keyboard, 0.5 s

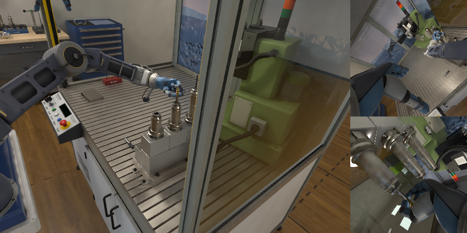R 40 380 753, 39 3 -92, 92 -3 38, 1, tips 15 28 90, 16 46 91, 6 38 54, -9 36 48. L -414 117 839, 0 100 0, -80 0 -60, 81, tips 13 10 103, 18 -89 104, 3 -89 105, -11 -90 102. Camera 755, 4 54 84, 100 -7 0

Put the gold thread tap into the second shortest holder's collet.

R> f23 x1
